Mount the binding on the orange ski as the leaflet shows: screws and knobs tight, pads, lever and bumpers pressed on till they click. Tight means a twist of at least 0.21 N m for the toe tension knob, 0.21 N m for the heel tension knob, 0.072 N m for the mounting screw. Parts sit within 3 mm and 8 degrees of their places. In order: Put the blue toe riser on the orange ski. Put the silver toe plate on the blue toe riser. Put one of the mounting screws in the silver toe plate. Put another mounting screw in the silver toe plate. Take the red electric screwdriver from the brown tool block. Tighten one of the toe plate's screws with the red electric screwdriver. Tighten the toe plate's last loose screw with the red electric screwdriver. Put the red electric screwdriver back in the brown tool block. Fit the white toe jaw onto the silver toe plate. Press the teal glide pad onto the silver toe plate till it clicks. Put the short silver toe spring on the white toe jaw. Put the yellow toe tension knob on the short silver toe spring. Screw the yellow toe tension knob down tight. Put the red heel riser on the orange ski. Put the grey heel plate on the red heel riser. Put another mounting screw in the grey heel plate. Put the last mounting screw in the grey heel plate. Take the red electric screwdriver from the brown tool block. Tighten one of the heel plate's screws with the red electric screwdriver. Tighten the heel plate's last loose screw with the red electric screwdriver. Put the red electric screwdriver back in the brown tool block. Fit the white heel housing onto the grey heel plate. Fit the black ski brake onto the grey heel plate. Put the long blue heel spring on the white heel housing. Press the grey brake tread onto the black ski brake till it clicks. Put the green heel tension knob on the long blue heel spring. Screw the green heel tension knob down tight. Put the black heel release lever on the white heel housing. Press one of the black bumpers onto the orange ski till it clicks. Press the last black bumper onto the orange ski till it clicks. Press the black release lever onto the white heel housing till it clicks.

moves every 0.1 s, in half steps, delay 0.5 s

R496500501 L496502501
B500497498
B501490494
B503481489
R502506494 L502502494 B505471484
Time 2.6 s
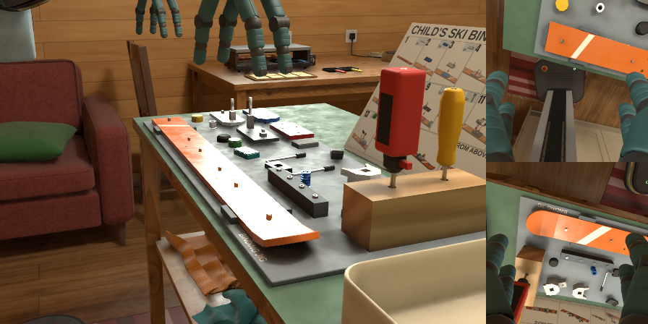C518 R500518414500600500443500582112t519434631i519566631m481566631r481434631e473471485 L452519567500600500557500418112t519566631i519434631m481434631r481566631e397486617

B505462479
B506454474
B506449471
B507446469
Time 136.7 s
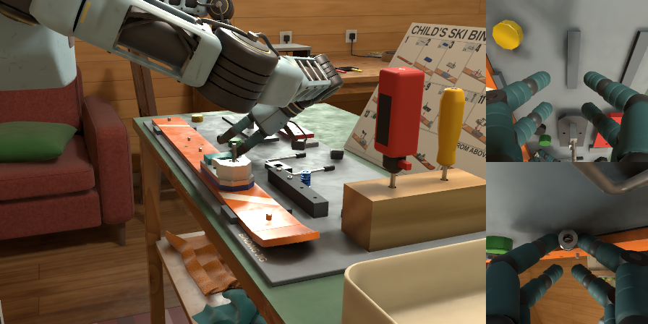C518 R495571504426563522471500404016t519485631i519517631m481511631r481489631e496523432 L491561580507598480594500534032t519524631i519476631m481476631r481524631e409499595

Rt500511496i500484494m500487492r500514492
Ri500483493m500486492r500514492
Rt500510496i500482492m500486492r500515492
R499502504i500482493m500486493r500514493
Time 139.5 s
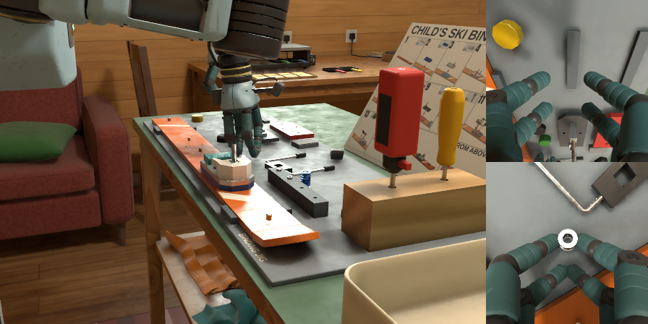C518 R503572501513599496472500404013t519487631i519515631m481506631r481494631e501507433 L491561580507598480594500534032t519524631i519476631m481476631r481524631e409499595

R499512504
hold
Rt500504499i500494498m500496498r500505498
Rt500501499i500498499m500498499r500502499
Rt500499500i500501500m500501500r500499500
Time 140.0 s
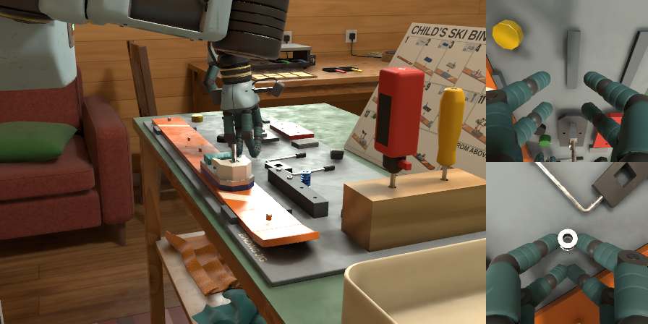C518 R503572501513599496472500404013t519487631i519515631m481506630r481494630e501507433 L491561580507598480594500534032t519524631i519476631m481476631r481524631e409499595

Rt500497500i500503500m500503500r500497500
Rt500495500i500505500m500505500r500495500
Rt500488500i500512500m500517501r500484501
Rt500492500i500508500m500519501r500482501
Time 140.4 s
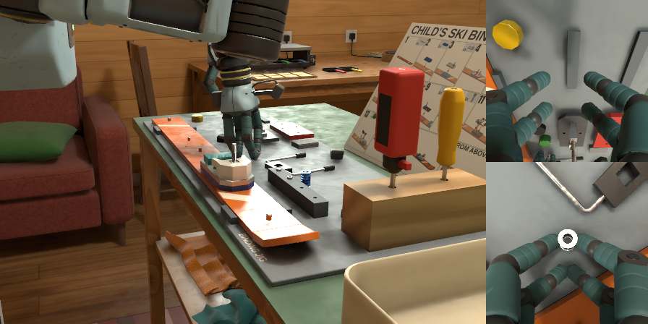C518 R503574501513599496472500404013t519486631i519515631m481506630r481494630e501508434 L491561580507598480594500534032t519524631i519476631m481476631r481524631e409499595

Ri500504500m500520500r500482500
Rm500516500r500486500
Rr500490500
Rm500507500r500494500
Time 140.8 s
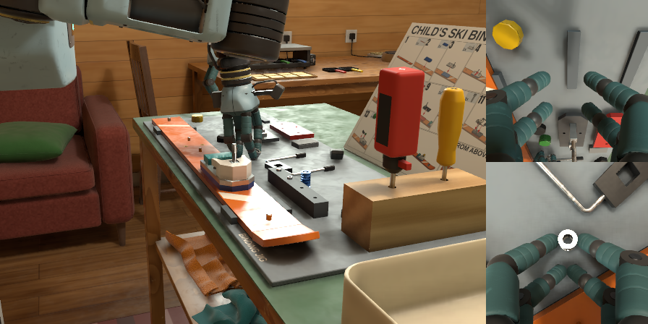C518 R503574501513599496472500404020t519483631i519519631m481509630r481491630e501508434 L491561580507598480594500534032t519524631i519476631m481476631r481524631e409499595

Rm500503500r500497500
Rm500501500r500499500
Rm500498500r500501500
R499500502m500497500r500503500
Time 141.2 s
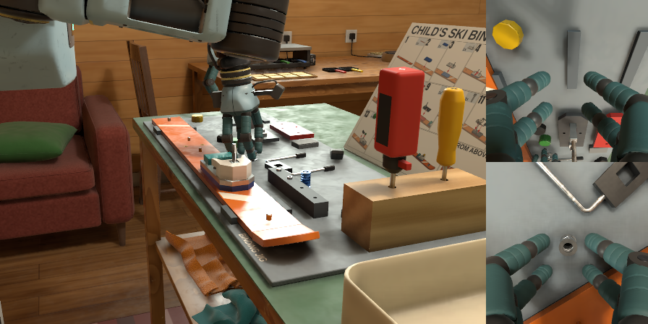C518 R503574501513599496472500404034t519476631i519525631m481526631r481474631e501508434 L491561580507598480594500534032t519524631i519476631m481476631r481524631e409499595

R499488502m500495501r500504501
R499472504m500494501r500505501
R498458506503506505500
R496450507505514512500m500496500r500503500
R495450509507522519500
R495456511508526523500
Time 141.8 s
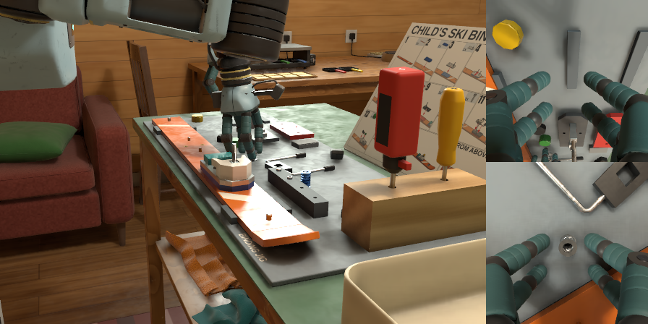C518 R503573501513599496472500404033t519476631i519525631m481529631r481471631e501507433 L491561580507598480594500534032t519524631i519476631m481476631r481524631e409499595

R495468509505522518500
hold
hold
hold
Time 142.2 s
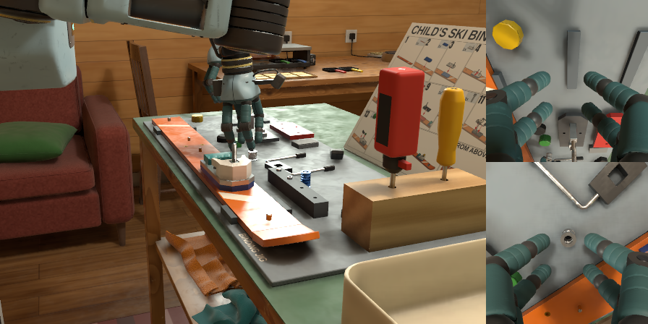C518 R502566502509600498466501406033t519476631i519525631m481525631r481475631e501505432 L491561580507598480594500534032t519524631i519476631m481476631r481524631e409499595

hold
R499502504
R499504504500502500500
R501514504500518500500
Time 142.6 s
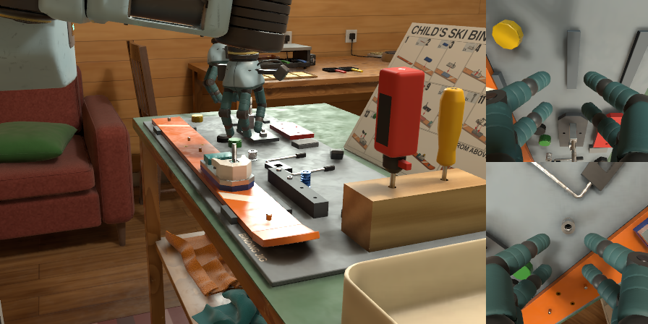C518 R502562503501600500458500409033t519476631i519525631m481524631r481475631e502504432 L491561580507598480594500534032t519524631i519476631m481476631r481524631e409499595

R503524505500534500500
R503540505500542500500
R503552505500540500500
R501556504500530500500
R501550504t500505500i500494500m500495500r500506500
R499536504
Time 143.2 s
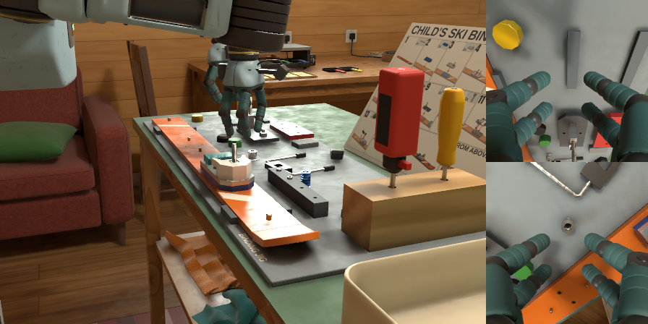C518 R502562503500600500456500410033t519476631i519525631m481524631r481475631e502505432 L491561580507598480594500534032t519524631i519476631m481476631r481524631e409499595

R499520504t500505500i500494500m500495500
Rt500505500i500494500m500495500r500506500
Rt500505500i500494500m500495500r500506500
Rt500505500i500494500m500495500r500506500
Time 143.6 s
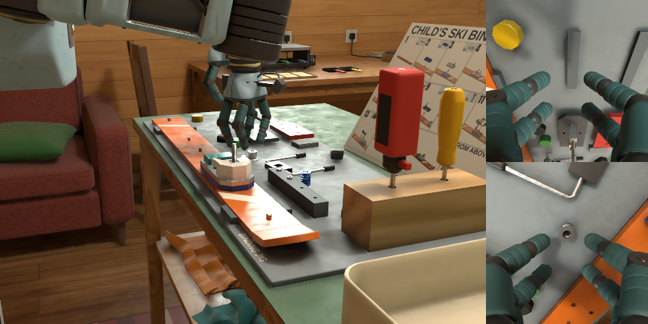C518 R502570503500600500437500423033t519476631i519525631m481524631r481475631e501509432 L491561580507598480594500534032t519524631i519476631m481476631r481524631e409499595

Rt500505500i500494500m500495500r500506500
Rt500500499i500499500m500495500r500506500
Rt500500499m500495500r500506500
Rm500495500r500506500
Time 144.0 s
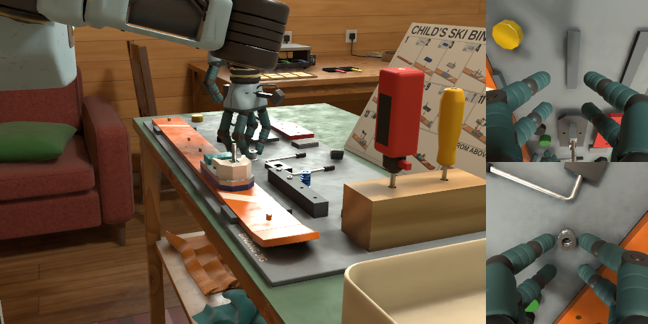C518 R502573503500600500435500424021t519481631i519518631m481519631r481481631e500510433 L491561580507598480594500534032t519524631i519476631m481476631r481524631e409499595

Ri500499499m500495500r500506500
Rm500495500
Ri500497499r500501500
Rt500504499i500491497m500494497r500506497
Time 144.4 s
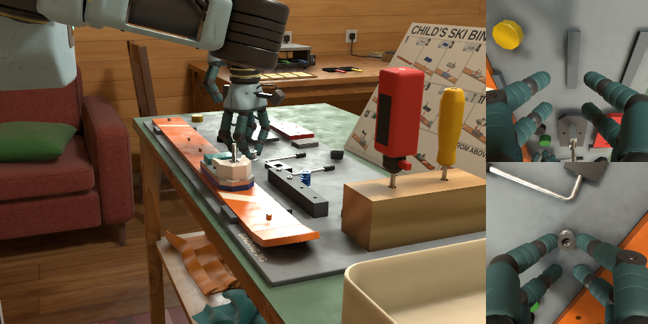C518 R502573503500600500435500424015t519484632i519516632m481513631r481488631e500510432 L491561580507598480594500534032t519524631i519476631m481476631r481524631e409499595

Rt500508497i500485494m500489494r500512493
Rt500511496i500482493m500485492r500517491
hold
Rt500511496
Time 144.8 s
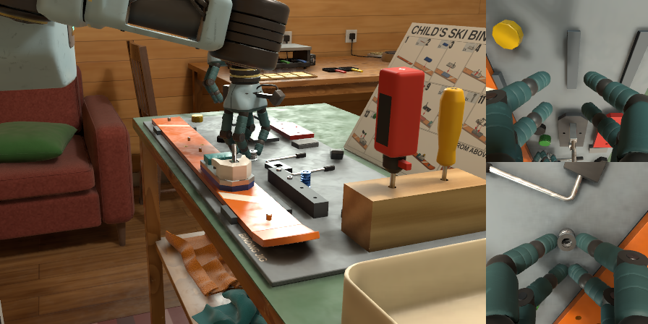C518 R502573503500600500435500424016t519484631i519516632m481508631r481494632e500510432 L491561580507598480594500534032t519524631i519476631m481476631r481524631e409499595

hold
hold
R498488499500502500500 L482504503505484506500t500506500i500494500m500494500r500506500
R498470493500508500500 L463506503510466509500
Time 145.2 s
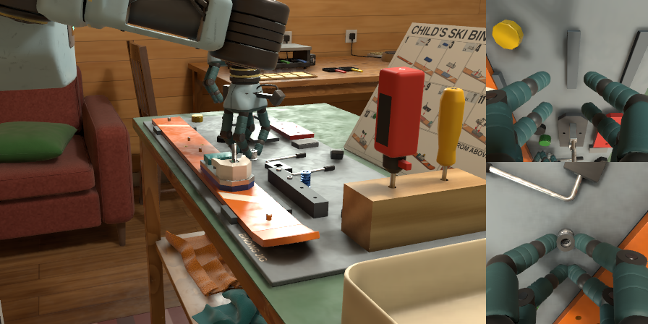C518 R502573503500600500435500424013t519484631i519514631m481507631r481495631e500510432 L491561580507598480594500534032t519524631i519476631m481476631r481524631e409499595

R497452468500530500500 L436508504518442516500
R494440438500556500500 L420510503524428518500m500497500
R492430402500586500500 L420510503524428516500
R492420376499608502500 L434508503521440513500
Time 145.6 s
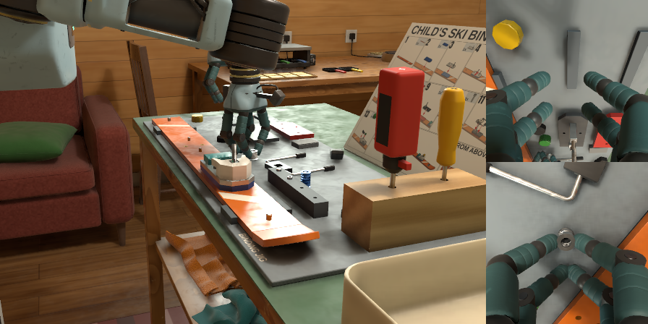C518 R502573503500600500435500424012t518485630i519513631m481507631r481496631e500510432 L491561580507598481594500534032t519524631i519476631m481476631r481524631e409499595

R490416361499622502500 L457506504514460508500
R490414355498626501500
R489420359498624501500
R489434371497614503500
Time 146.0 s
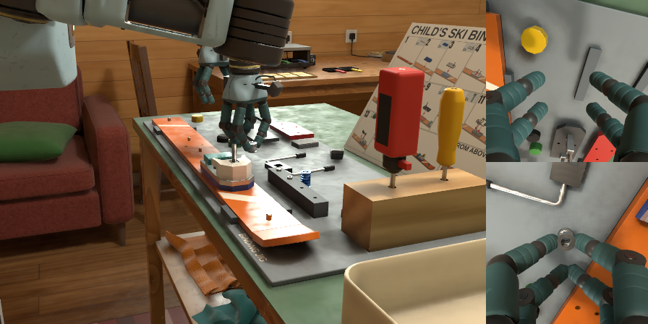C518 R502567499500600500426500432012t518485630i519513631m481507631r481496631e502508428 L484562581504599490583502555043t519530631i519471631m481471631r481530631e403498596

R490472403497588503500 L498504501
R492508437497558503500
R495522469
R497518489498514501500
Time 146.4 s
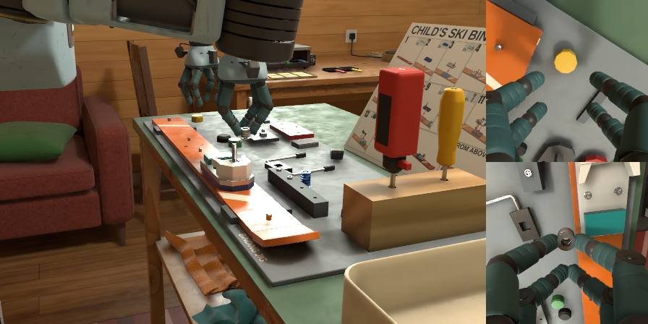C518 R501552476501600502400501494012t518485630i519513631m481507631r481496631e502503402 L475562581500600500565499576043t519530631i519470631m481470631r481530631e398497597

R497510497498506501500
R498504501
hold
hold
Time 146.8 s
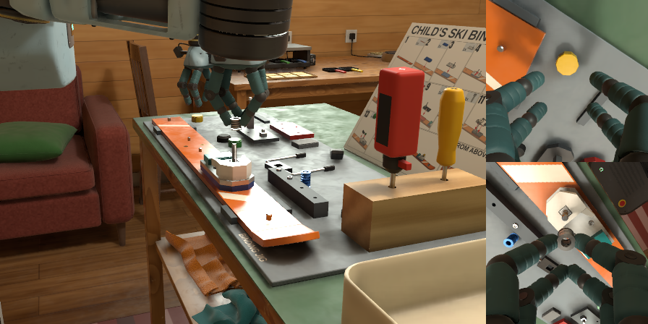C518 R499547461501600501407500536012t518485630i519513631m481507631r481496631e499501391 L475562581500600501565500576043t519530631i519470631m481470631r481530631e398497597

R499504504
R498506501
R498510501
R498512501
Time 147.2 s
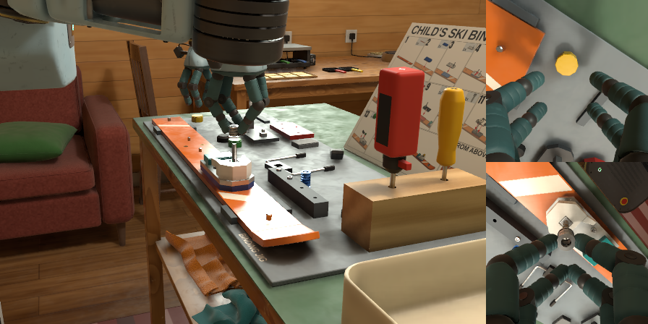C518 R499549459500600500409500542012t518485630i519513631m481507631r481496631e498502389 L475563581500600501565500576043t519530631i519470631m481470631r481530631e398497597

R497514503
R499514504
R499518504
R499520504
R497518503
